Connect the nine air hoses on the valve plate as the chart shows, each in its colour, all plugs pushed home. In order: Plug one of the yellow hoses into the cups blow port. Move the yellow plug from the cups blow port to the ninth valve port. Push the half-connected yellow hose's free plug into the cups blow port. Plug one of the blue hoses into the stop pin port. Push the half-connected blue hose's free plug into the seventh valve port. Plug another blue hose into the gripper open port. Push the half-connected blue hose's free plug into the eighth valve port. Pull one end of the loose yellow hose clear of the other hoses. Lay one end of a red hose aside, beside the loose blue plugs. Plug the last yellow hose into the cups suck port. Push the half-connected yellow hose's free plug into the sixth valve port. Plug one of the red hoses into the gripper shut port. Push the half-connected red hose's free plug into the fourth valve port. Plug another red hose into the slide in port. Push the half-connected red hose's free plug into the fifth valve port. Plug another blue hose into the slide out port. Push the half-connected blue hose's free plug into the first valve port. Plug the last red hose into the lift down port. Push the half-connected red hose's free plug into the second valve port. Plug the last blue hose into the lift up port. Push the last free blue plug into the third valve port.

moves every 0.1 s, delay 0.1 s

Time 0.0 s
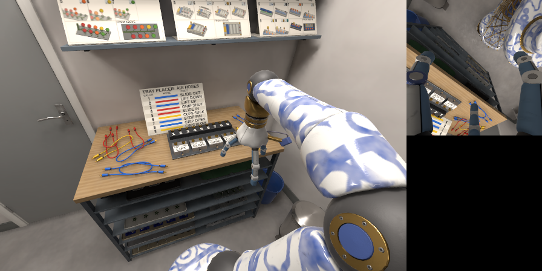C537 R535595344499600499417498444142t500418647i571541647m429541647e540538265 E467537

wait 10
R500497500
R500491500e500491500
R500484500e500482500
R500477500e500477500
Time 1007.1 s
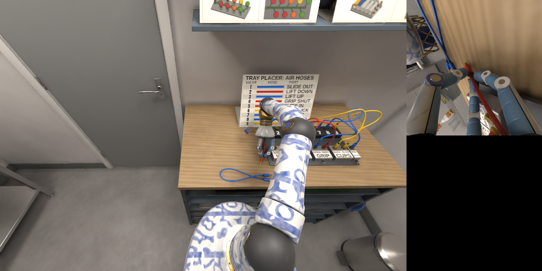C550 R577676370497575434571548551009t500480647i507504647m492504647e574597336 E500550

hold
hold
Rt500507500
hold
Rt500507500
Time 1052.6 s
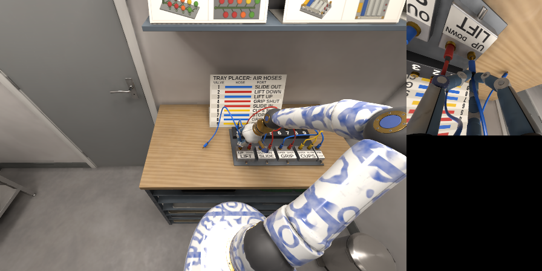C550 R545657374471591531404473488005t500486647i505505647m490505648e583550296 E500550

hold
R500499500
hold
hold
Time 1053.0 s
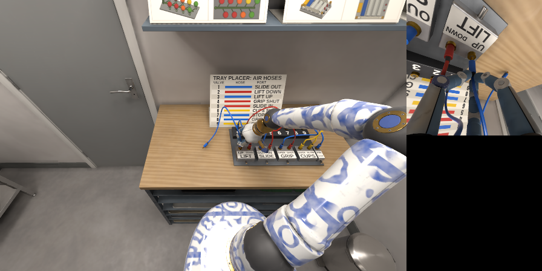C550 R545657374471591531404473488005t500486647i505505647m490505648e583550295 E500550

hold
hold
hold
R501500498
R502501497
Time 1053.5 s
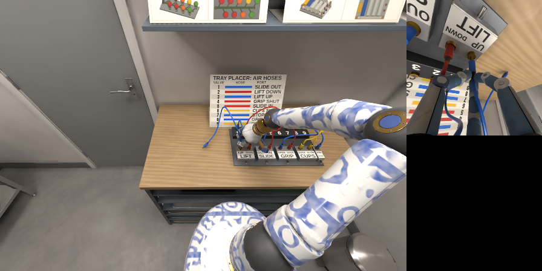C550 R546657374471591531404473488005t500486647i505505647m490505648e583550295 E500550

R502503496
R501506497
R501509498
R501511499i503498500
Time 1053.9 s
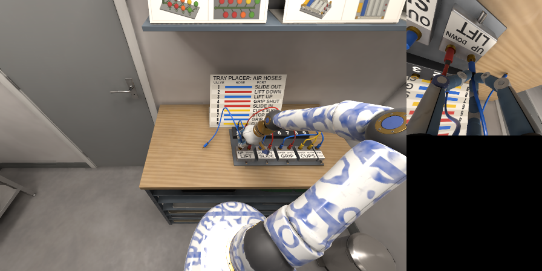C550 R546659373471590531404473488005t500487647i504506646m490505648e584551295 E500550

R501511499i506497501
R500510499i508496501
Ri506495500m504497497
R498505500i503493499m506495496
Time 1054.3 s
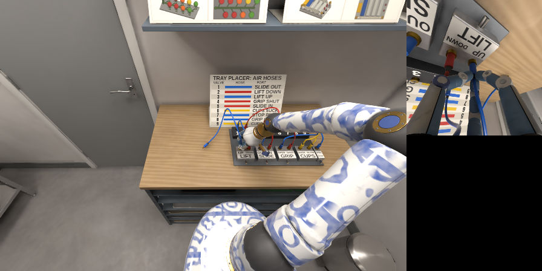C550 R547661373471591531404474488006t500489646i511505647m491506648e584551296 E500550

Ri499494499m506494496
hold
Rt500497500i500504499m496501499
R498502501t500491501i506508499m490505499
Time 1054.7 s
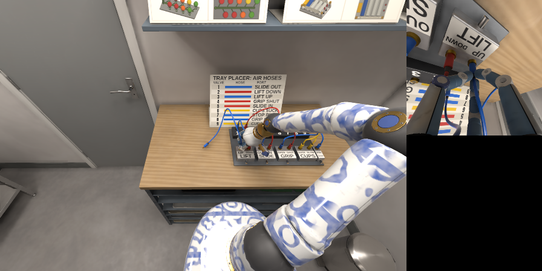C550 R547661373471591531404474488006t500488646i511503647m491506647e584551296 E500550

R498500501t500488501i509511499m487507499
R498498501t500487502i508508500m490506500
R500498501t500490500i504502500m496502500
R501498501t500494500
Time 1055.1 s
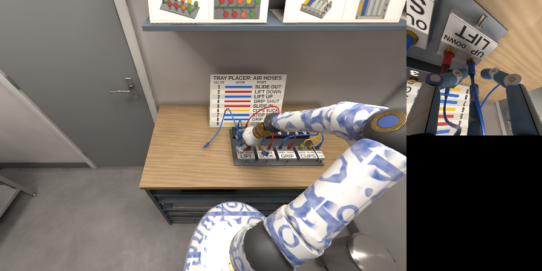C550 R546660373471591531404473488030t500476647i519512646m480511646e584551296 E500550

Ri499498500m502499500
Rt500498500
Rt500500501
R501497501501500500500t500501501
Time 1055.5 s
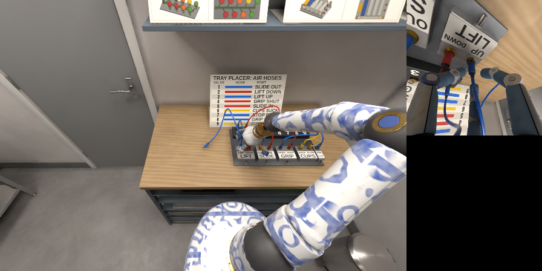C550 R546660373471591531404473488029t500475646i518511646m482510646e584551296 E500550

R501484501t500501501
R501469501t500501500
R502461500t500502500
R502462499500500500500
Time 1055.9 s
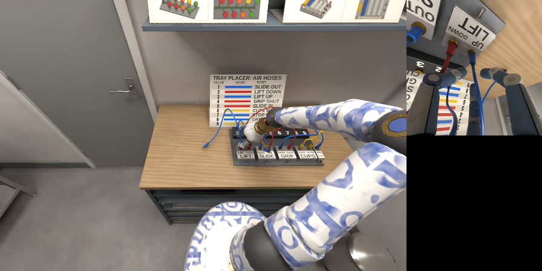C550 R547650373471590532404474488028t500476647i518511646m482510646e582547290 E500550

R501475500t500502499
R500491500
hold
Rt500501500
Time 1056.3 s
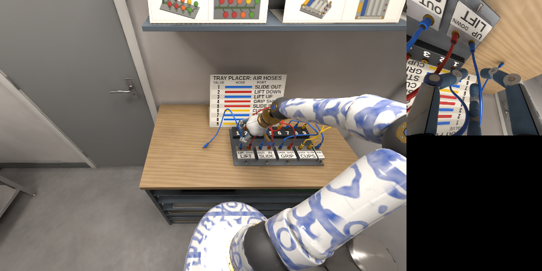C550 R547643373471590532404473488026t500478646i518511646m482510646e581545286 E500550

hold
hold
R502485490496506500500t500498500i502501500m498501500
R503472480492512501500
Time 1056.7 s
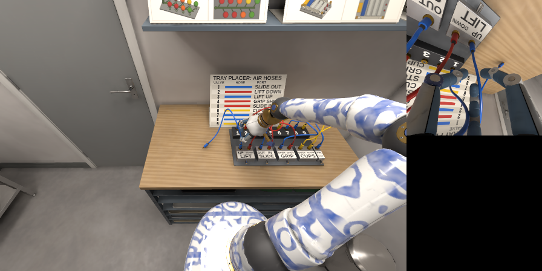C550 R547641371472591531404473491026t500479646i518511646m482510646e580544284 E500550

R497477475488519501500
R490492476484524502500
R486501480483527501500
R485503482485528500500
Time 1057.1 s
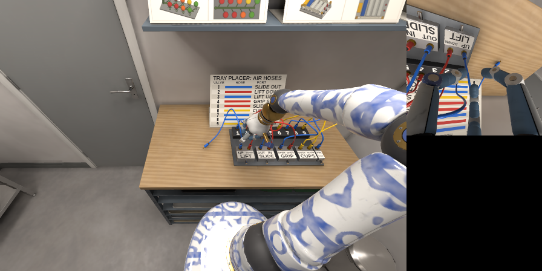C550 R544636362479596520408473528030t500477646i520512646m480511646e566536280 E500550

R484504485487528500500
R482506488488529500500
R481507493489530499500
R480507496491530499500
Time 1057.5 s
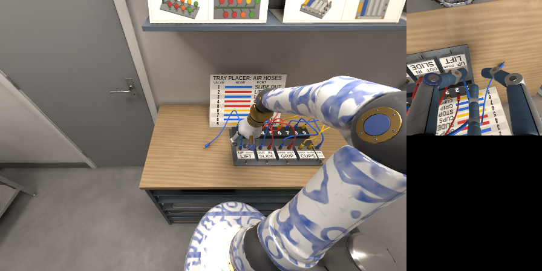C550 R536638358486598511429482568030t500477646i520512646m480511646e556534284 E500550

R479507498493530499500
R478507499494530499500
R476507501495531498500
R475507503495531498500
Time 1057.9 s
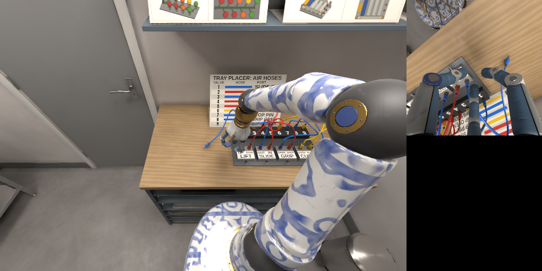C550 R527641358492599507465491593030t500477646i520512646m480511646e551534289 E500550

R476508503496531498500
R477509503497531498500
R478509505497531498500
R479510506498531499500
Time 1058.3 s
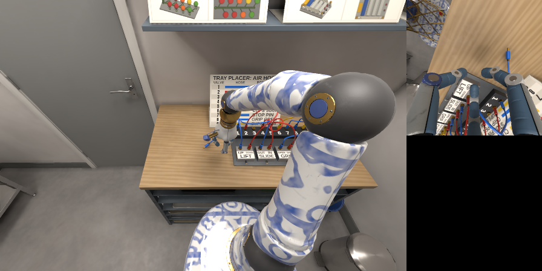C550 R517645360497600503509497600030t500477646i520511646m480511646e546537297 E500550

R481512508499531499500e492508519
R481513510499531499500
R483515515499532499500
R484517518500532499500
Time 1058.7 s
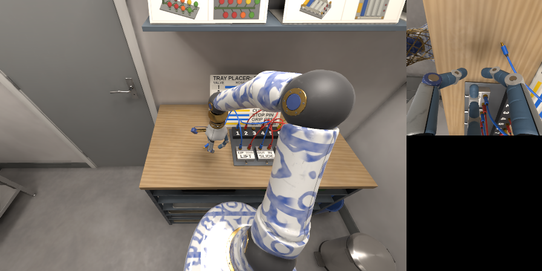C550 R510651365500600501553499585030t500477646i520511646m480511646e542541306 E500550

R485519518500531500500
R487519517501530500500
R490516515501525500500
R494510512501518500500
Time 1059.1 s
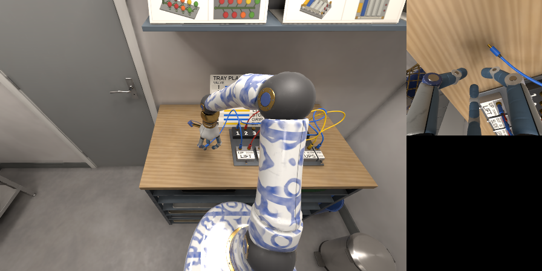C550 R505659373501600501583498556030t500477646i520511646m480511646e536547314 E500550

R498504507501509500500
R499501502501503500500
R500500500
hold
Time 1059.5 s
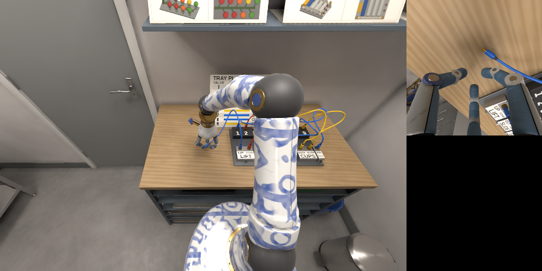C550 R505660375502600501587498548030t500477646i520511646m480511646e535548316 E500550

Rt500487500i495497500m505497500
hold
hold
hold
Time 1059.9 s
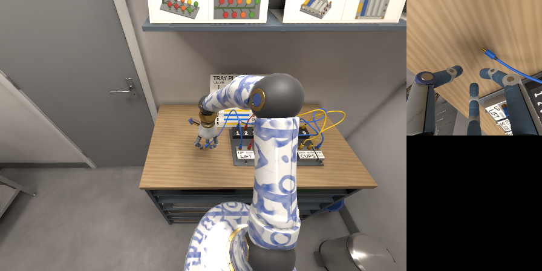C550 R505660375502600502587498549032t500465646i516509646m484509646e535548316 E500550

hold
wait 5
R500505510498500504500
R501511520495501508500
R503514525495501509500
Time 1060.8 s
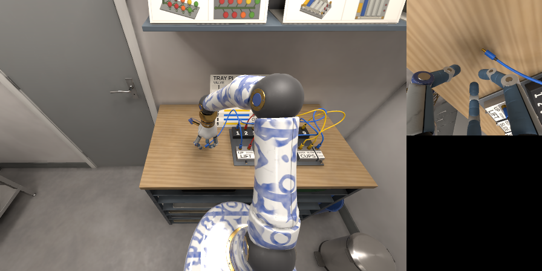C550 R505661378498600500587502548031t500464646i515509646m485508646e537552321 E500550

R504515523496500508500
R506517517498500505500
R507519513
R505513507
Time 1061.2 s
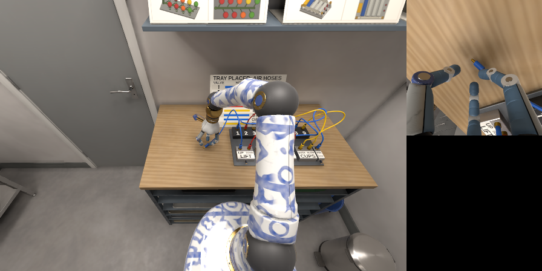C550 R506668386489599494587513548031t500464646i515509646m485508646e541561328 E500550

hold
hold
hold
R505506504500500501500
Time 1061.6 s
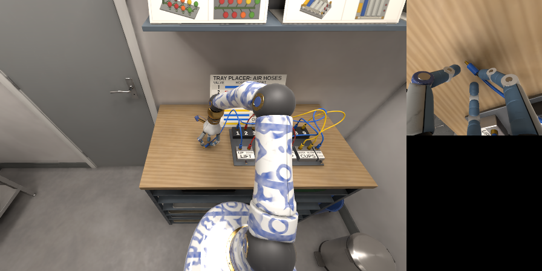C550 R507670387489599494587513548031t500464646i515509646m485508646e542562329 E500550

R509511507500500502500e510511507
R507512506e509510507
R502509502
R498506499
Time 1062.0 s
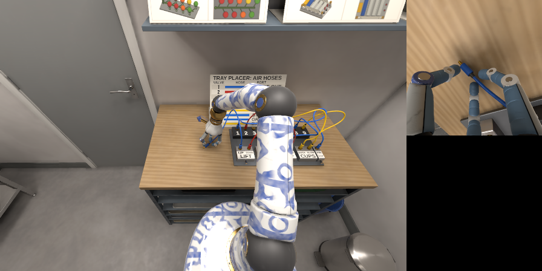C550 R510674389487599494587514547031t500464646i515509646m485508646e544565331 E500550

R499504499
R500501500
hold
hold
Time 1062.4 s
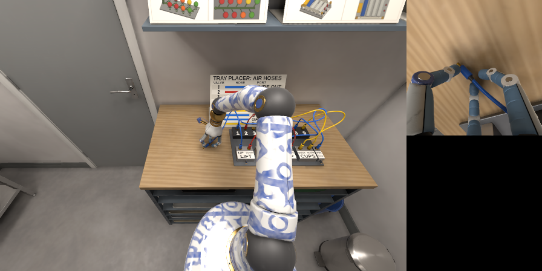C550 R509676389487599494587514547031t500464646i515509646m485508646e544566332 E500550

R500500500i496498500m504498500
hold
Ri496498500m504498500
Ri496498500m504498500
Ri496497500m504498500
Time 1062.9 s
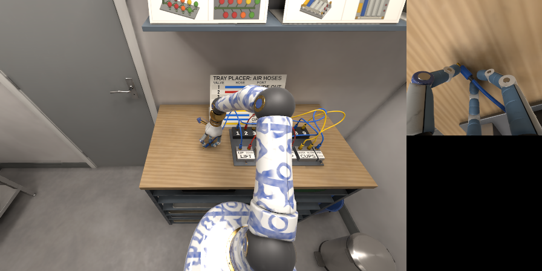C550 R509676389487599494587514548026t500464646i511507646m489507646e544566332 E500550

Ri496497500m504498500
Ri497498500
hold
hold
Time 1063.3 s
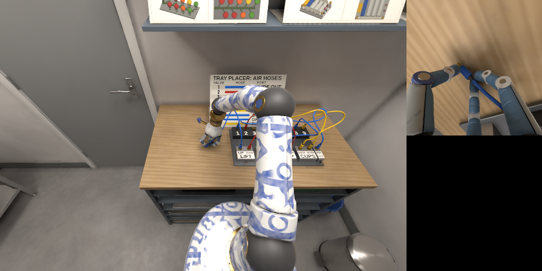C550 R509676389487599494587514547020t500464646i507504647m492505647e544566332 E500550

R501499501495500509500
R503499502490500518500
R505500503488500522500
R503500502488500523500
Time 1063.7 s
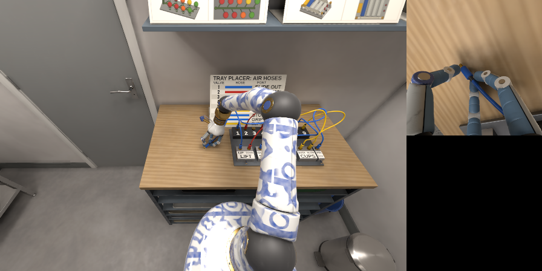C550 R510676389468593484582536545019t500464646i507504647m492505647e554573335 E500550

R502499502488500524500
R503499502489500523500
R503499502493500515500
hold
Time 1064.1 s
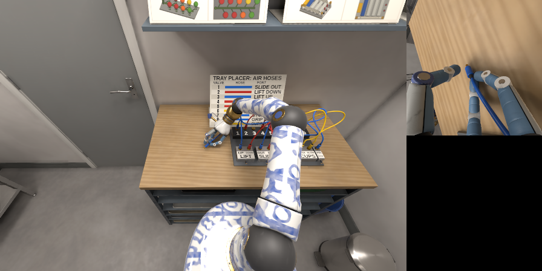C550 R510675390444577471568563538019t500464646i507504647m492505647e564588338 E500550

R500500499
hold
hold
hold
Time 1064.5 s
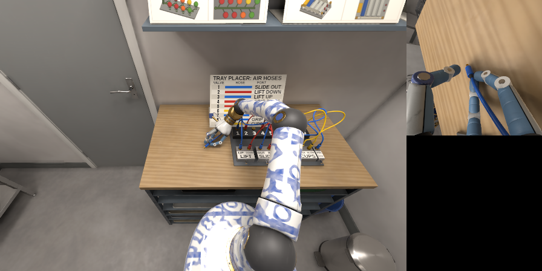C550 R510675390443577471567564538019t500464646i507504647m492505647e565588338 E500550

Rt500508501
Rt500505502
Rt500506502
Rt500508500
Rt500510499
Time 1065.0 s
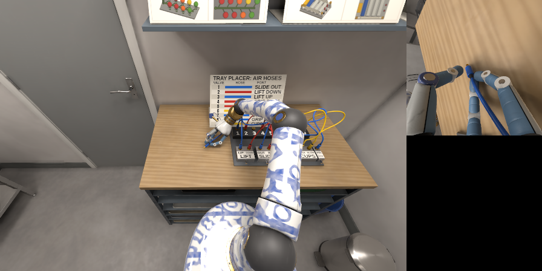C550 R510675390443577471567564538015t500470648i507504647m492505647e565588338 E500550

Rt500509499
hold
hold
hold
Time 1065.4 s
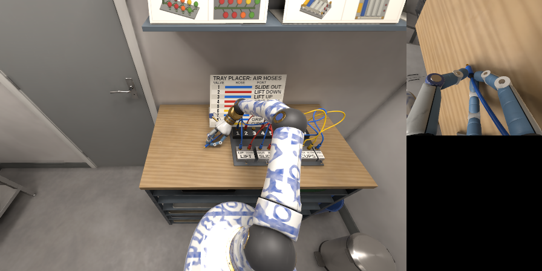C550 R510675390443577471567564538009t500480647i507504647m492505647e565588338 E500550

Rt500507500
hold
Rt500507500m501499500
Rt500509498
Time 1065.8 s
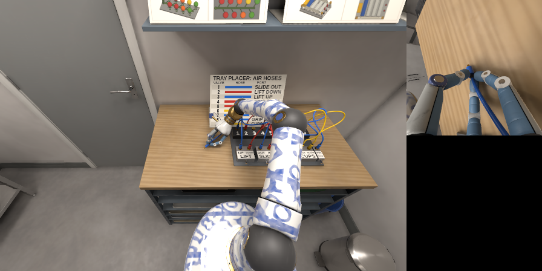C550 R510675390443577471567564538007t500484648i507505647m492505647e565588338 E500550

Rt500510497i498498499m502496499
Rt500512495m503495498
Rt500513494i497496497m505492496
Rt500510494i496495497m506490495
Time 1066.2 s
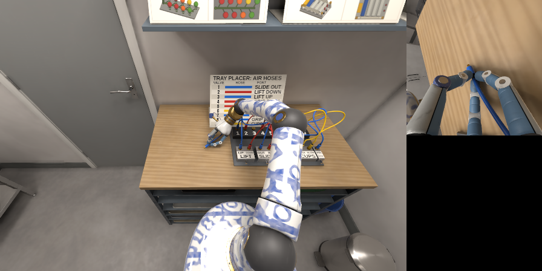C550 R510675390443577471567564538004t500490647i508505647m491507648e565588338 E500550

hold
hold
hold
hold
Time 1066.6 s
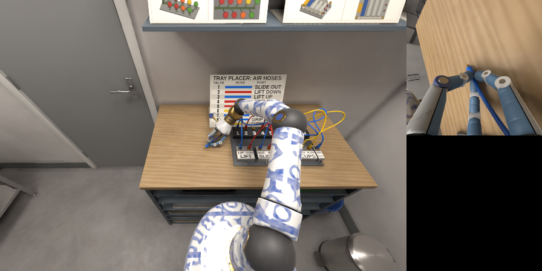C550 R510675390443577471567564537004t500489646i508504647m492506648e565588338 E500550

R499501500499500500500
hold
hold
Rt500498501i499500500m502498499
Rt500497501i498500500m503496498
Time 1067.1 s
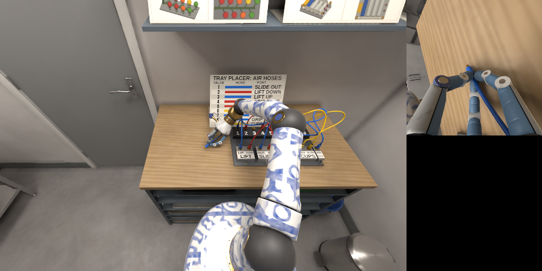C550 R510675390442576470567565537004t500489646i508504647m492506648e564589338 E500550

R499498500501501499500t500497501i497499499m504495497
R494483501502505497500t500498500i495499498m505494496
R489466503502510494500m506495496
R488457503502513493500t500502499i495499497m507496496e494458483
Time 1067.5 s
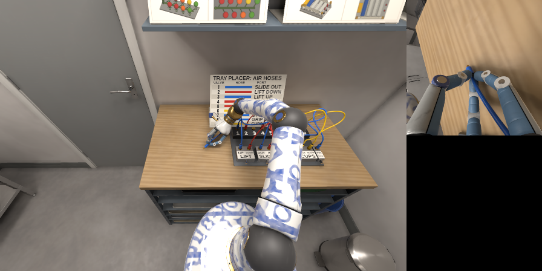C550 R508671390443578474570562535005t500486647i507504647m492503647e563581335 E500550

R490456504502514493500
R493456506502515493500
R495456508501517493500
R499460511501519493500
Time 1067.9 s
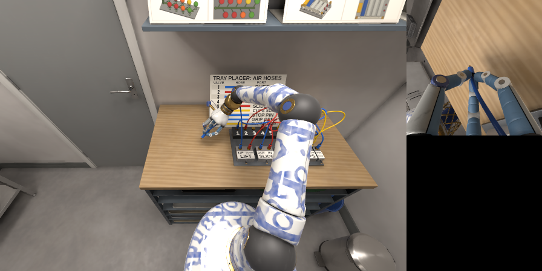C550 R505653393448585489583553520004t500486647i506505646m492503647e559564327 E500550

R504465513501519493500
R507468513500519493500
R511469513500520494500
R517471513500521494500
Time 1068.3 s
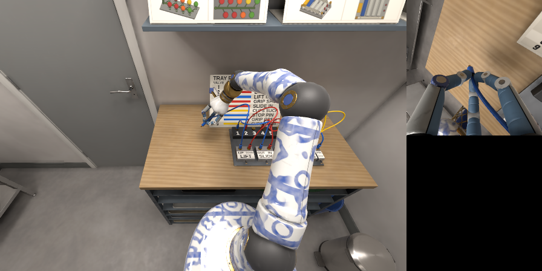C550 R508638398456590503590544495004t500486647i506505646m492503647e553554320 E500550

R523473513499521494500
R529476513499520494500
R532479513499520494500
R528484510499517495500
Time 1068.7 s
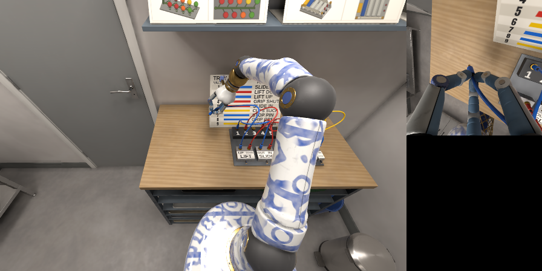C550 R519627404466593514587537468004t500486647i506505646m492503647e550549315 E500550

R520489507499512497500e501498497
R511495503499506498500e503500499
R504498501500502499500
R500500500
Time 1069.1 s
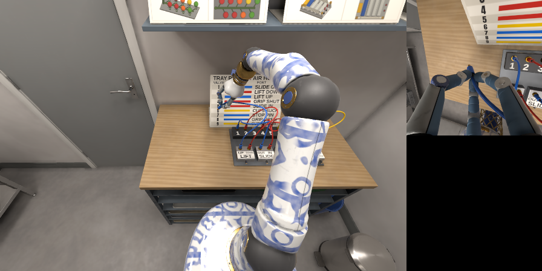C550 R527623406472594517583533454004t500486647i506505646m492503647e550548315 E500550

hold
hold
R514506507499501498500
R529513514498503497500
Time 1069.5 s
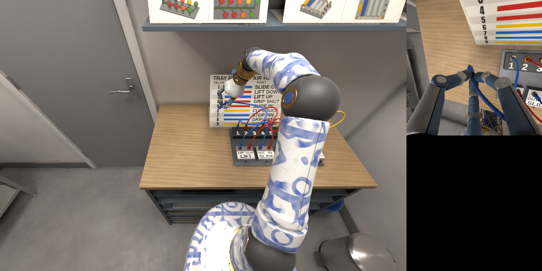C550 R527623406472595517583533454004t500486647i506505646m492503647e551549316 E500550

R537516517497504496500
R539513516497504496500
R538511514497504496500
R539510513498504496500
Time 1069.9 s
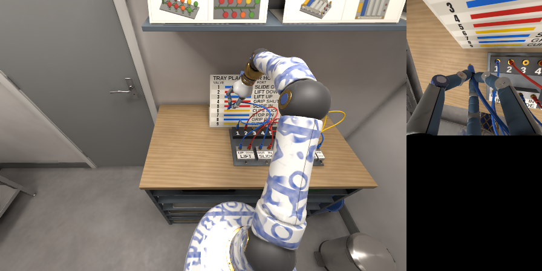C550 R543629413478597514582526449004t500486647i506505646m492503647e554558323 E500550

R540508512498504496500
R539506510498504496500
R539508507498504496500
R539511505497504495500
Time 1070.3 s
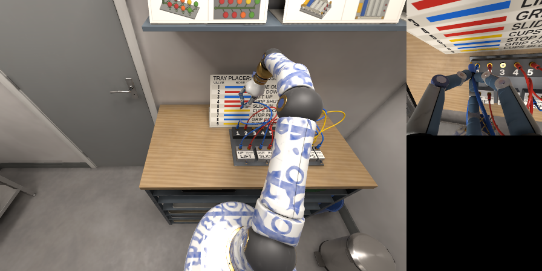C550 R559633417484598512580520443004t500486647i506505646m492503647e558566329 E500550

R534519503495505494500
R527527501494506492500
R518527499495505492500
R511521498496503494500
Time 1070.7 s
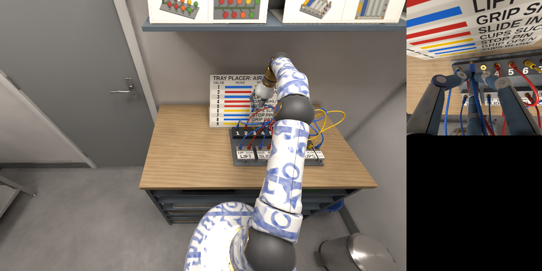C550 R573641418494600506577508436004t500486647i506505646m492503647e559575334 E500550

R505512498497502496500
hold
hold
hold
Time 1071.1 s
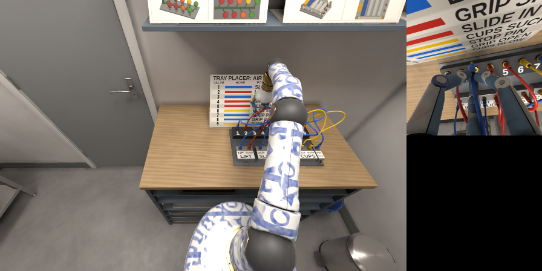C550 R575646417498600502575503434004t500486647i506505646m492503647e559577335 E500550

hold
R499505492495501500500
R497509483490502499500
R496511480487502498500
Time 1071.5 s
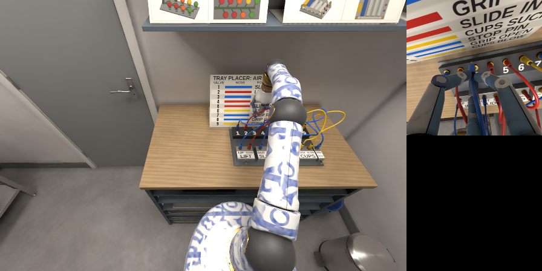C550 R575648414499600496574498433004t500486647i506505646m492503647e558578336 E500550

R496509481488502498500
R498506488492501499500
hold
R500500498
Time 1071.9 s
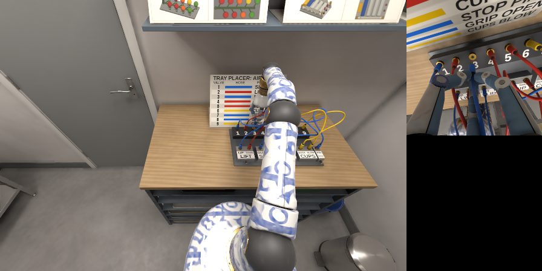C550 R574650408501599484573489433004t500486647i506505646m492503647e557581338 E500550

hold
hold
hold
R502506503
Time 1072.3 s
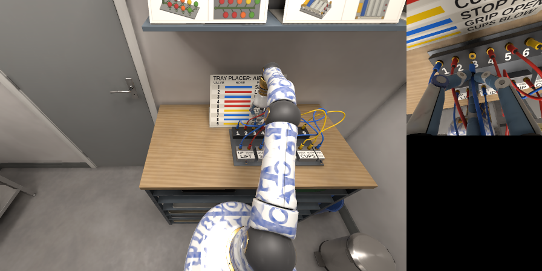C550 R574650408501599484573489433004t500486647i506505646m492503647e557581338 E500550

R504511506
R503510505
hold
hold
